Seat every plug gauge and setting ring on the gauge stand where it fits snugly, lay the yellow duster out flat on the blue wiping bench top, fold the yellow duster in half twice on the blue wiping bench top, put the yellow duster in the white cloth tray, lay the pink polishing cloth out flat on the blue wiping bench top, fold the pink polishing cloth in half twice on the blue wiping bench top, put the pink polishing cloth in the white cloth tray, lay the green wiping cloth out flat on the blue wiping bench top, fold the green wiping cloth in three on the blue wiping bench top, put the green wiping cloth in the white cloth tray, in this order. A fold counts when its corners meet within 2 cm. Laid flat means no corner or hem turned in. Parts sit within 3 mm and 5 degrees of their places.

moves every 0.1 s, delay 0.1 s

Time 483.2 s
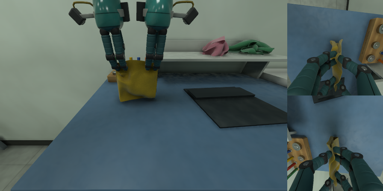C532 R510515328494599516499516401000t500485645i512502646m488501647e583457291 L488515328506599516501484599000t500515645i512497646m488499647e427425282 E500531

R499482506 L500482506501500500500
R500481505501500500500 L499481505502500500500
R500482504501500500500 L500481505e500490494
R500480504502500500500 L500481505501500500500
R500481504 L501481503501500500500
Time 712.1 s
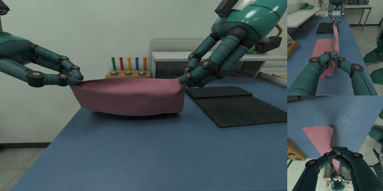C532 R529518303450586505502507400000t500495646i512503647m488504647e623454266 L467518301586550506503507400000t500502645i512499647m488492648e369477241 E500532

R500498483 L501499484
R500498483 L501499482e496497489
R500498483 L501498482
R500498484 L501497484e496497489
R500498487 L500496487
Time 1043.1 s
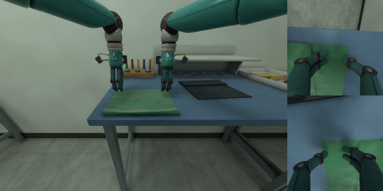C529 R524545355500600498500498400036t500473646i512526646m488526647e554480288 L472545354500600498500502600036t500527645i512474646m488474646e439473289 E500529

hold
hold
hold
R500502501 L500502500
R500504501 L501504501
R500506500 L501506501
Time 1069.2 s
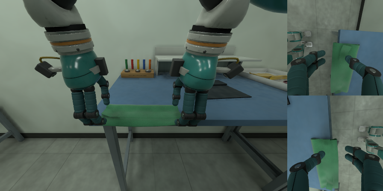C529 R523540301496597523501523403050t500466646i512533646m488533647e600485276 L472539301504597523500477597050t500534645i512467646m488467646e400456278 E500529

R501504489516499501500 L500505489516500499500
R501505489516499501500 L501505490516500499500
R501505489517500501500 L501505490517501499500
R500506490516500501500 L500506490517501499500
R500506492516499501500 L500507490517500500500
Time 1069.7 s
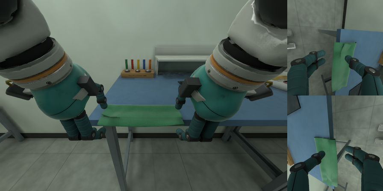C529 R524542295494585552500552414050t500466646i512533646m488533647e601491273 L472541296506586551500448586049t500534646i512467646m488467646e401464279 E500529

R500509494517499501500 L500510493517500500500
R500513497517499501500 L500513496517501499500
R499516498516499501500 L499514498516501499500
R499516499516500501500 L500515499516501499500
R500514499514500501500 L500513500514501500500
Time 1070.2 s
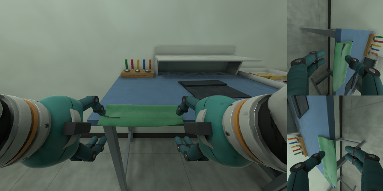C529 R523547294492566574500575434050t500466646i512533646m488533647e599502269 L472547294508566575500425566049t500534646i512467646m488467646e406481281 E500529

R501510499510499500500 L500509500510500500500
R500505500506499500500 L499504500506500500500
L500502499
R500501500
hold
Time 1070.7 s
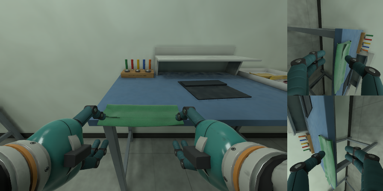C529 R523551294491556582501583444050t500466646i512533646m488533647e599506268 L472550294508556583500417556049t500534646i512467646m488467646e408487281 E500529

hold
hold
R500501502501500500500 L500502503501500500500
R500501504502500500500 L500504505502500500500
R500503506502500500500 L500505506502500500500
R500503508503500500500 L500505507502500500500
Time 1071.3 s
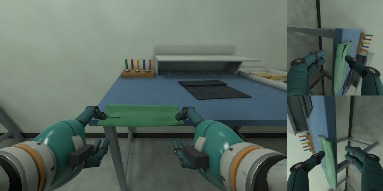C529 R523551295491554584501584446050t500466646i512533646m488533647e599506267 L472551295508554584500416554049t500534646i512467646m488467646e408488280 E500529

R500503509503500500500 L500505508503500500500
R500503508502500500500 L500504509503500500500
R500502509502500500500 L500502509502500500500
R501501509502500500500 L500501509502500500500e501496502
R501500509502500500500 L500500509
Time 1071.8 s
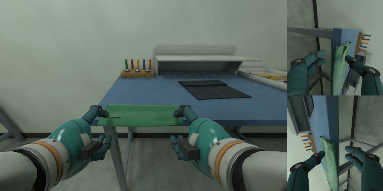C529 R523552299491551586501586449050t500466646i512533646m488533647e599506268 L472553300508551586500414551049t500534646i512467646m488467646e408488280 E500529

R500500510502500500500 L500500508502500500500
R500499509502500500500 L501498508
R500498508 L501497508502500500500
R500496507502500501500 L501495508
R500494506 L500495506501500500500
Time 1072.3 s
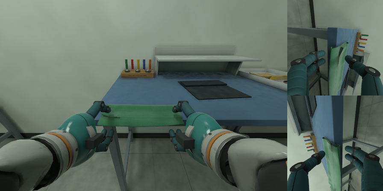C529 R524551305491547588500588452050t500466646i512533646m488533647e600505268 L472551305508547588500412548049t500534646i512467646m488467646e409486281 E500529

R499493504 L500494504
R499493502 L500494501
L500496500
R500499500
hold
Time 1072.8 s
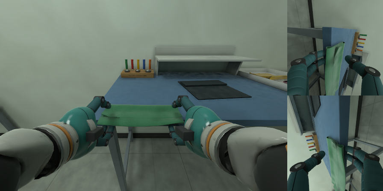C529 R523549306491547588500588453050t500466646i512533646m488533647e600503269 L472549306508547588500412547049t500534646i512467646m488467646e408484281 E500529

hold
R500500498t500509500i500492500m500491500 L500500499t500491500i500508500m500508500
R500501495t500512500i500488500m500488500 L500501498t500488500i500512500m500512500
R500501494t500512500i500488500m500487500 L500501497t500488500i500512500m500512500
R500501496t500503499i500498500m500497499 L499500497t500497499i500502500m500502500
R500501498t500508497i500495498m500494498 L499500498t500492498i500505499m500505499
Rt500502500i500499500m500498500 Lt500498500i500501500m500501500
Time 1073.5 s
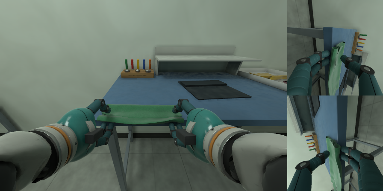C529 R523549304491547588500588453028t500477645i512523647m488522646e600504268 L472549305508547588500412547027t500522645i512478646m488478647e408485281 E500529

Rt500507499i500494499m500494499 Lt500493499i500506499m500506499
Rt500510497i500492498m500492498 Lt500501501i500502501m500502501
Rt500499501i500499501m500500501 Lt500497499i500503499m500503499
Rm500503501 Lt500503501i500499501m500499501
Li500499500
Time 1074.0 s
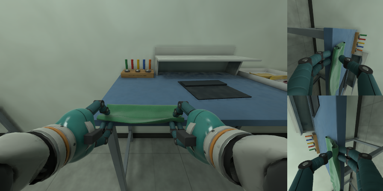C529 R523549304491547588500588453012t500486643i512516645m488515645e600504268 L472549304508547588500412547019t500518645i512482646m488482646e408485281 E500529

hold
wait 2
Rt500505500i500495500m500496500 Lt500495500i500505500m500506500
R500501501 L500501499
Rt500505500i500494500m500496500 Lt500495500m500506499
Rt500505500i500494500m500495500 Lt500495500i500505500m500506499
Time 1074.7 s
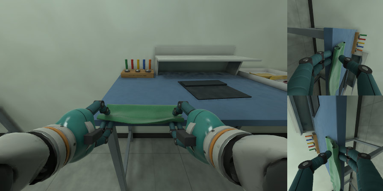C529 R523550304491547588500588453014t500485646i512515647m488516646e600504268 L472550304508547588500412547014t500516646i512485646m488485647e408485281 E500529

Rt500505500i500494500 Lt500495500i500505500m500506500
Rt500505500i500494500m500495500 Lt500495500i500505500
Rt500505500i500494500m500495500 Lt500495500i500505500m500505500
Rt500505500i500494499m500495500 Lt500495500i500505500m500506500
Rt500506500i500492499m500495500 Lt500495500i500505500m500506500
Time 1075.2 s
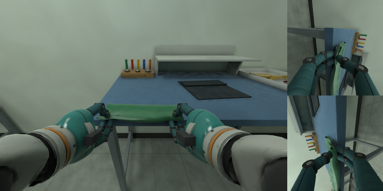C529 R523550304491547588500588453003t500490646i512509648m488511647e600504268 L472550304508547588500412547000t500509646i512491647m488492647e408485281 E500529

Rt500502499i500491498m500494499 Lt500494500i500505500m500506500
Ri500496498m500493499 Lt500493499i500506499m500506499
Rm500493499 Lt500498498i500507499
Rm500493499 Lt500493497i500505498m500507497
Rt500505498i500494498m500497498 Lt500489495i500508496m500509496
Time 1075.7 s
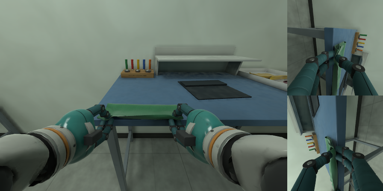C529 R523550304491547588500588453001t500489647i512508648m488507648e600504268 L472550304508547588500412547000t500509647i512494648m488495648e408485281 E500529

Rt500508497i500492497m500495497 Lt500486494i500509495m500510495
Rt500510495i500491496m500494496 Li500509496
Rt500510496m500493497
hold
hold
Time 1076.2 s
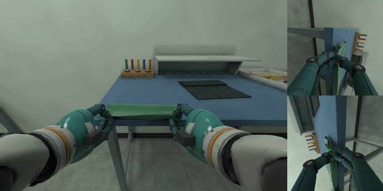C529 R523550304491547588500588453000t500491646i512505647m488505647e600504268 L472550304508547588500412547000t500508647i512494648m488495648e408485281 E500529

Rt500511495i500491496m500492496 Lt500485494i500510496m500512495
Rt500515492i500488494m500488494 Lt500481491i500514494m500515493
Rt500516492i500487494 Lt500480490i500514493m500516492
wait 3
R500496501e498495504 L500496501
R499491503499500500500 L500491503499500500500
R500486505497500500500 L500487505497500500500
R501484507496500500500 L500485506496500500500
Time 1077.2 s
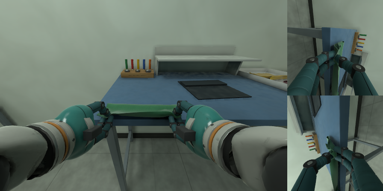C529 R523546305491549587500587451000t500492646i512505647m488505646e600501270 L472546305508549587500413549000t500507647i512494648m488495648e407482281 E500529

R501484509496501499500 L499484508496500500500
R499485509496501499500 L499485510496499500500
R499485509495501500500 L499485511496499500500
R499486509495500500500 L500486510495499500500
R500486510495500499500 L500485511495499500500e497476499
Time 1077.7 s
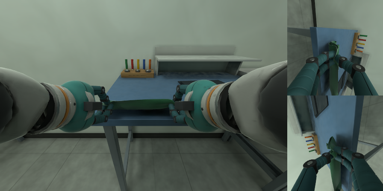C529 R523539309492555583500583445000t500492646i512505647m488505646e600495273 L472539310508555583500416555000t500507647i512494648m488495648e405473281 E500529

R500486511495501499500 L501486512495500501500
R500486512495501500500 L501486513495500501500
R500487513495501500500 L501488512494499500500
R501487514495500500500 L500487513494499500500
R501488513494500499500 L499488513495500501500
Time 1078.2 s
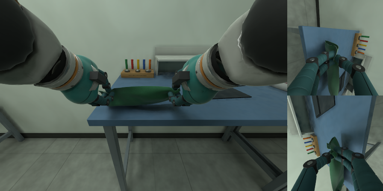C529 R523531316493563577500577437000t500492646i512505647m488505646e601484275 L472531317506564577500423564000t500507647i512494648m488495648e403460280 E500529

R501488513494501499500 L499488513495500501500
R501488513494501500500 L499487513494499500500
R501488513495500500500 L499486513494499500500
R501487512495500500500 L499486512494500500500
R501486510494500500500 L499486511494500500500
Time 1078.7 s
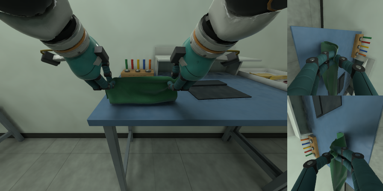C529 R523525323494571570500570429000t500492646i512505647m488505646e601477276 L472525323505571570500430572000t500507647i512494647m488495648e401451278 E500529

R500486508494500500500 L499485511495500500500
R500488507495500500500 L499487509495500500500
R500491506496500499500 L499491506496500500500
L500495503
R501498501 L500498501
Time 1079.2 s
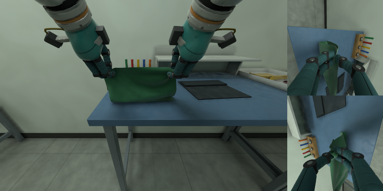C529 R523519326495577564501564423000t500492646i512505647m488505646e600472277 L472519327505576564500436577000t500507647i512494647m488495648e401446276 E500529

hold
hold
R500500500
hold
hold
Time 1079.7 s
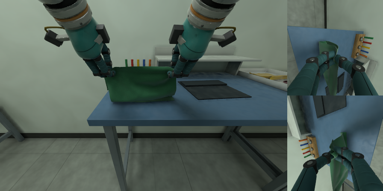C529 R523519326495577564501564423000t500492646i512505647m488505646e600472277 L472519327505576564500436576000t500507647i512494647m488495648e401446276 E500529

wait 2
R500496501 L499496501
R500491503 L499491502
R501485504501500500500 L500485504
R501482505 L501483504501500500500
R501480505 L501481504
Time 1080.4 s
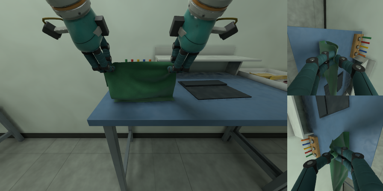C529 R523515327495576565501565424000t500492646i512505647m488505646e600470278 L472514328505576565500435576000t500507647i512494647m488495648e400444275 E500529

R501480505501500500500 L501481503
R500480505 L500481503501500500500
R500480505 L500482503
R500481505501500500500 L499482504
R500482505 L500481504501500500500
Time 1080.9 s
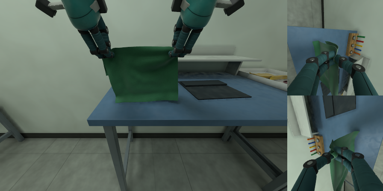C529 R523503330495575566501566425000t500492646i512505647m488505646e600463278 L472503330505575566500434575000t500507647i512494647m488495648e400438273 E500529

R500481506 L500481504
R501482506501500500500 L500482505e502488496
R501485504 L500485504501499500500
R501490503 L500489502
R501493502 L500492501
